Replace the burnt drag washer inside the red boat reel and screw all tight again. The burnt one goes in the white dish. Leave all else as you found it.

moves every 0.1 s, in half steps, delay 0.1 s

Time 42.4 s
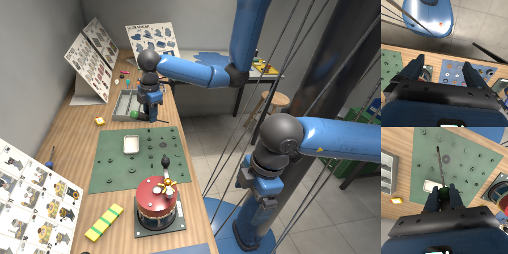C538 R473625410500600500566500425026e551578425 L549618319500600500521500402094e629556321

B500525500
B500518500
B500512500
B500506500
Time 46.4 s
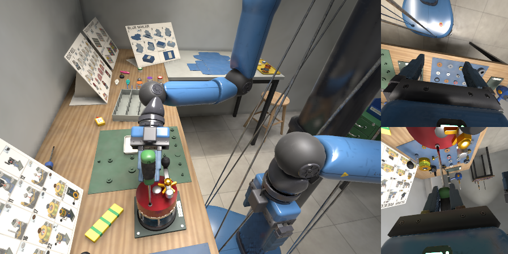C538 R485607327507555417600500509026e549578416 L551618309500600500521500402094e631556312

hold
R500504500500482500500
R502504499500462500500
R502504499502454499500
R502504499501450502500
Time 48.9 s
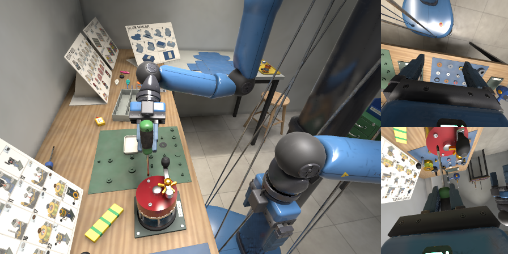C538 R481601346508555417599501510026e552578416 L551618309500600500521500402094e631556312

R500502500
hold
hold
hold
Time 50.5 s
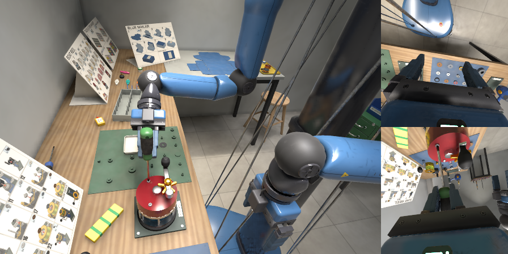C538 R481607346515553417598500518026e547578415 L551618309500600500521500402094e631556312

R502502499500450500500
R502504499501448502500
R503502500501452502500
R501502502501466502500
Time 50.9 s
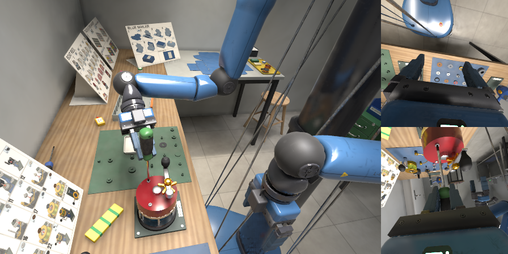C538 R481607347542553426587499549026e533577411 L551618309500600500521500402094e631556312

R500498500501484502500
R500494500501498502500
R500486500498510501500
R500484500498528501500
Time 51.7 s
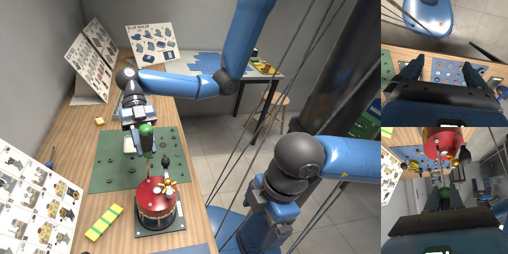C538 R481604346531554422593500537026e540578413 L551618309500600500521500402094e631556312

R497490500498540501500
R498494501497524500500
R500498500
R499500498500500500500
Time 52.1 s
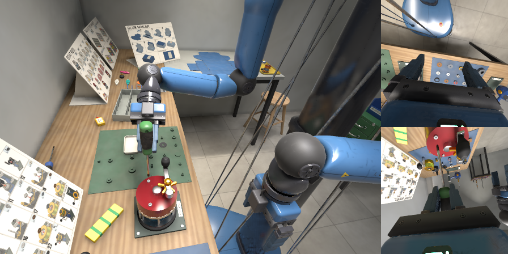C538 R481602346507553415600500508026e553578417 L551618309500600500521500402094e631556312

hold
R500496503
R497478510
R492462525
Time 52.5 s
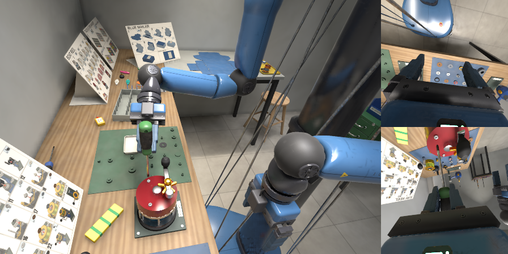C538 R480601347508553416600500509026e553578416 L551618309500600500521500402094e631556312

R481470556500502500500
R469486586503506500500
R469504599510526500500
R479518599519550498500
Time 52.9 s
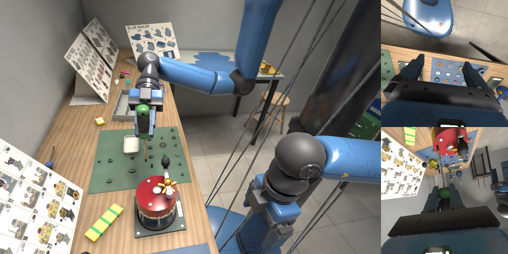C538 R476596358505554416600500506026e551578416 L551618309500600500521500402094e631556312

R490528590526570494500
R499534580529580492500
R501536576530584486500
R500536574528586483500
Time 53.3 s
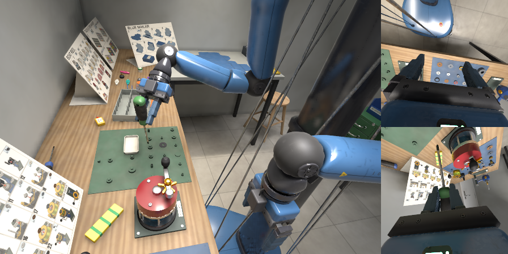C538 R473601378471568433591499459026e569576415 L551618309500600500521500402094e631556312

R499538575524586479500
R497538577521586475500
R497538577516586472500
R499536575512586470500
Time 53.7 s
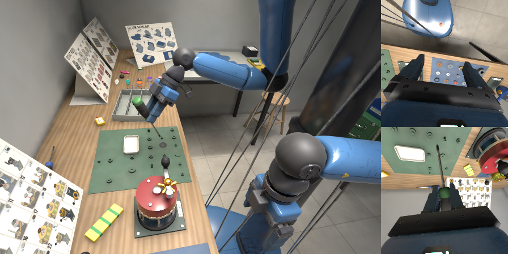C538 R473610395453584473548499412026e579573418 L551618309500600500521500402094e631556312

R499536575505586468500
R497536574501586469500
R499536575495586468500
R500536574491586469500
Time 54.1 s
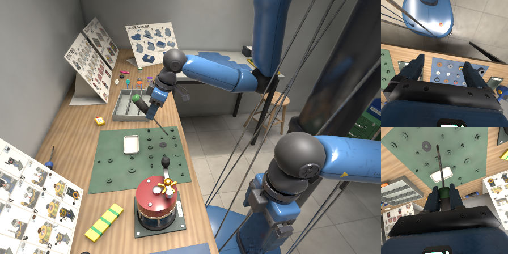C538 R472618411467594504485499401026e570575418 L551618309500600500521500402094e631556312

R500536574486586470500
R499536575482584474500
R499536575478584479500
R500536574476584483500
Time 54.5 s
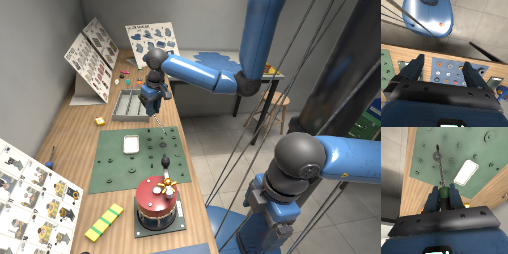C538 R472626427494600505428499431026e555578415 L551618309500600500521500402094e631556312

R500534574472584487500
R500534574471584492500
R499534572470584498500
R499536572471584502500
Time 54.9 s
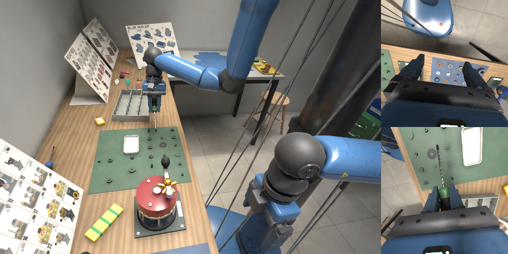C538 R472634444501599484401500489026e543578418 L551618309500600500521500402094e631556312

R500536574472582507500
R502538573473582511500
R498550565477574516500
R500564554483562514500
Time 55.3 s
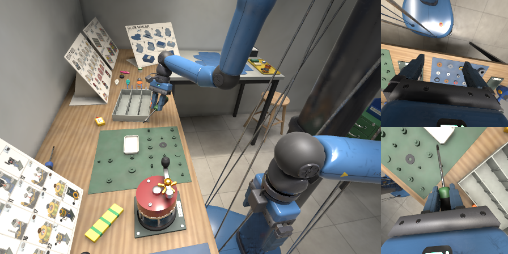C538 R472642460481592467414500551026e540577424 L551618309500600500521500402094e631556312

R499566531492536509500
R500562510500512503500
R500546500
R500528497
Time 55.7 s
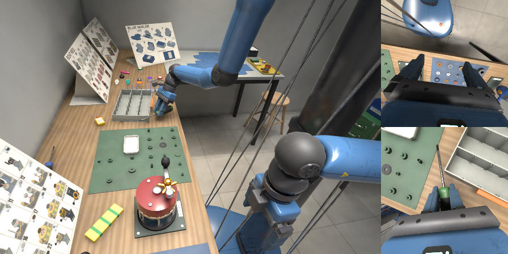C538 R472657468464587467433501574026e538576428 L551618309500600500521500402094e631556312

R500518497
R502514499
R500508500
hold
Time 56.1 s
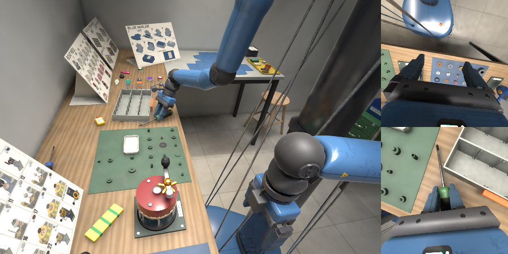C538 R472662468465588467433500574026e537576430 L551618309500600500521500402094e631556312

hold
hold
R500502500498500501519
hold
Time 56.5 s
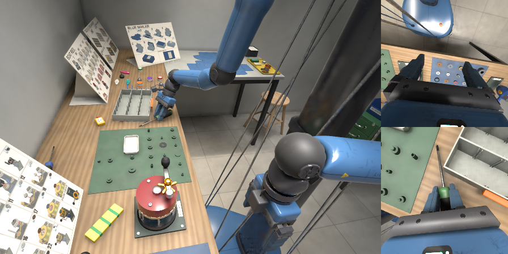C538 R471662468465588467433500574026e537576430 L551618309500600500521500402094e631556312

hold
hold
hold
hold
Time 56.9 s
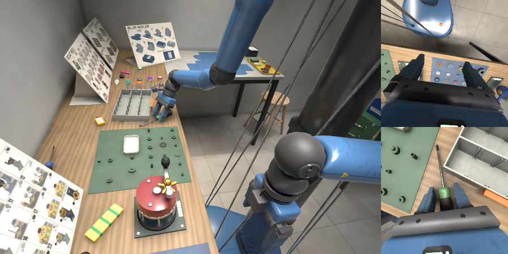C538 R471662468464587467433500574045e537576430 L551618309500600500521500402094e631556312

hold
hold
R500480500
R500458500
R501446492502498499500
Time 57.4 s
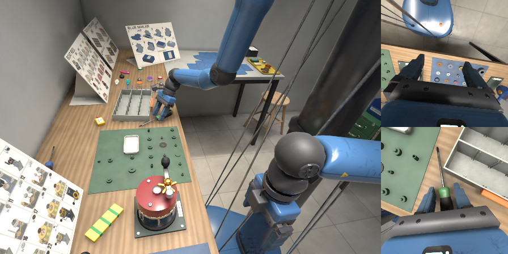C538 R471659468464587467433500574045e537576430 L551618309500600500521500402094e631556312

R504444479502496499485
R504450456503490498500
R504462431505484493500
R507468413507480492500
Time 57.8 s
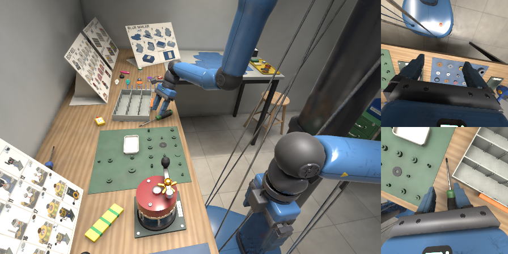C538 R472648461468589468429500570045e542577423 L551618309500600500521500402094e631556312

R508466401508476494500
R509464399508476494500
R509464399508476494500
R509464399506476495500
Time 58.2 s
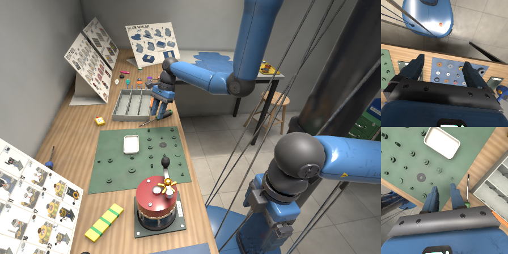C538 R474640440478593470418500557030e551578413 L551618309500600500521500402094e631556312

R507466400506476495500
R507466400508476494500
R507464400508476494500
R507464397508476497500
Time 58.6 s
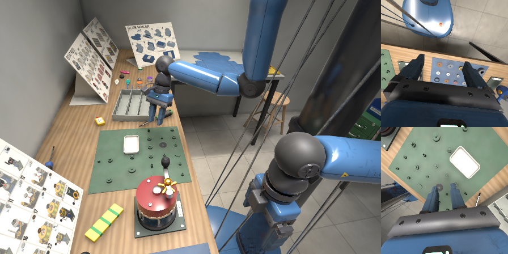C538 R476632418488596473409500541030e560577412 L551618309500600500521500402094e631556312

R507466397508476497500
R509466399509478495500
R507464400509478495500
R506464398509476498500
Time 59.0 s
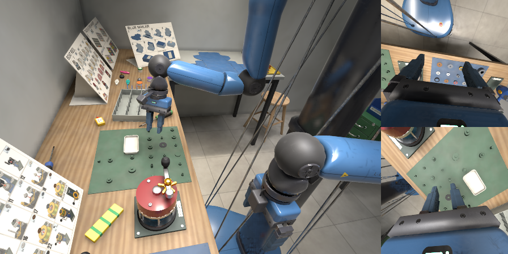C538 R478625395495598480403500525030e561577416 L551618309500600500521500402094e631556312

R506464398509476498500
R506464398509476498500
R507466400509476498500
R511466399509476498500
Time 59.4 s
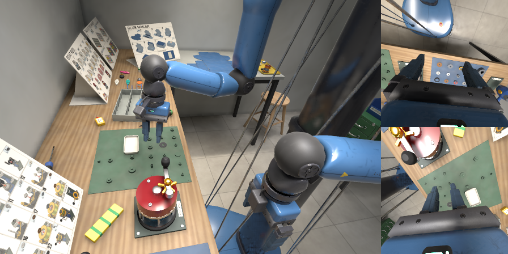C538 R480617373499599487400499507030e551578417 L551618309500600500521500402094e631556312

R514468399509476498500
R530476402510476500500
R547486409510478500500
R559504420508480501500
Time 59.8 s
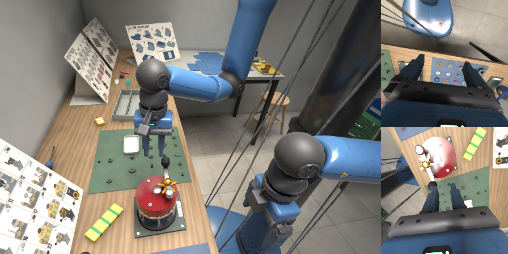C538 R485611352500600495401500489030e541577408 L551618309500600500521500402094e631556312

R559520435507482499500
R539532462504490499500
R516534485500496500500
R503524498
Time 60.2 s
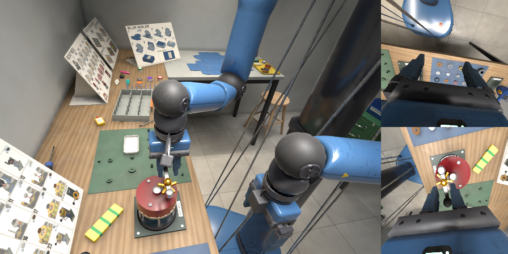C538 R496617341500600501402500479030e540577404 L551618309500600500521500402094e631556312

hold
hold
hold
R499510498
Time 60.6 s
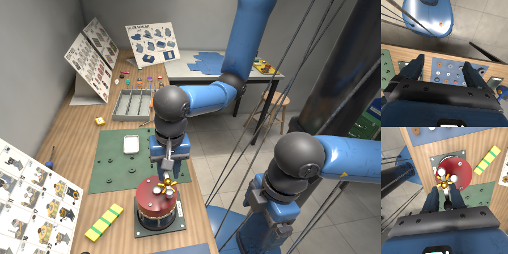C538 R495618341500600500402500479030e541577404 L551618309500600500521500402094e631556312

R499520498
R500522500
R500518500
R500516500
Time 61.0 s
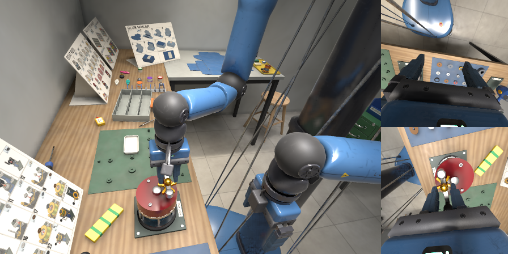C538 R495622340500600500402500479030e541577405 L551618309500600500521500402094e631556312

R500514500
hold
hold
hold
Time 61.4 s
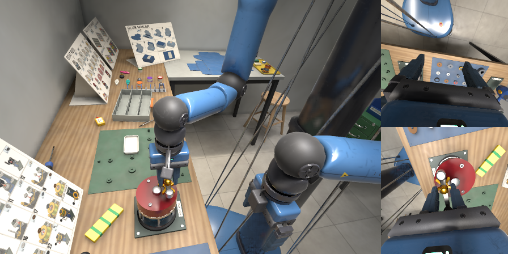C538 R495624340500600500402500479030e541577405 L551618309500600500521500402094e631556312

R500500500500500500470
hold
hold
hold
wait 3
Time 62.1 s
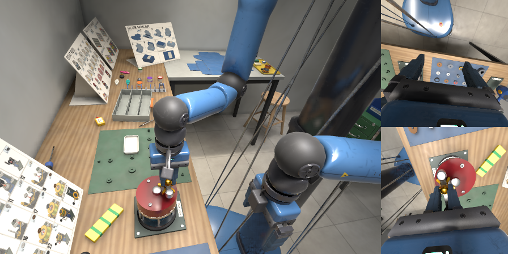C538 R496624340500600500402500479019e541577405 L551618309500600500521500402094e631556312

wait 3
R497498500500484500500
R497498500500464500500
R497498500500434500500
R497498500500408500500
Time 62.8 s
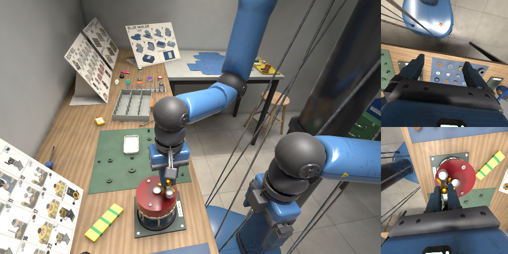C538 R496624340500600500406500467019e541577405 L551618309500600500521500402094e631556312

R497498500500396500500
R497498500500392500500
R497498500500392500500
R497498500500394500500
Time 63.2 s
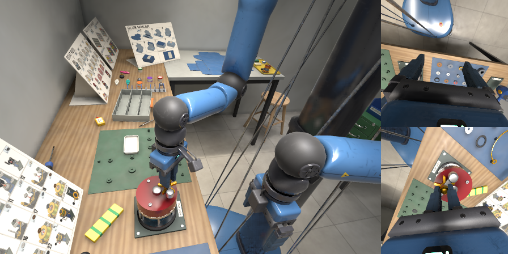C538 R496624341500600500462500407019e541577405 L551618309500600500521500402094e631556312

R497498500500394500500
R497498500500392500500
R498498497500392500500
R498498497500392500500
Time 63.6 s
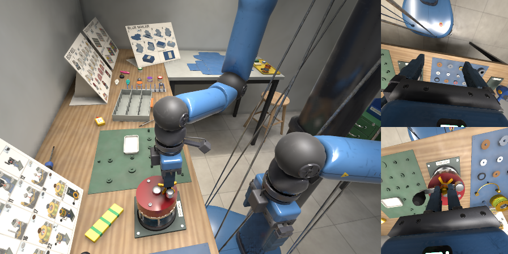C538 R496624341500600500532500405019e541577405 L551618309500600500521500402094e631556312

R498498497500392500500
R498498497500394500500
R498498497500394500500
R498498497500392500500
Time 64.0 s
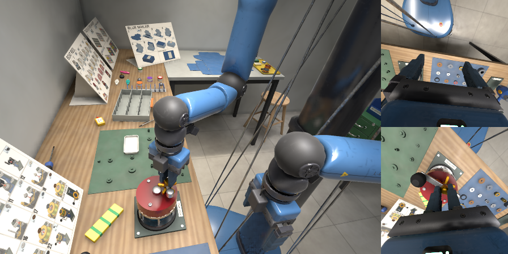C538 R496624341500600500590500457019e541577405 L551618309500600500521500402094e631556312

R498498497499392498500
R498498497499394498500
R498498497500394500500
R499498498500392500500
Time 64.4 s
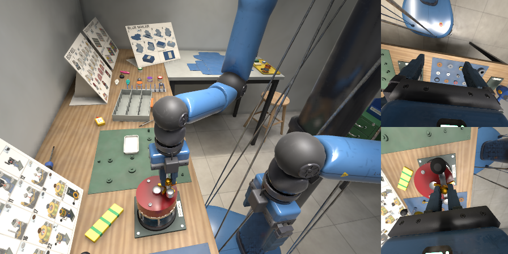C538 R495624341500600500594500535019e541577405 L551618309500600500521500402094e631556312

R500498497500392500500
R500498497500392500500
R500498497499394498500
R500498497499398498500
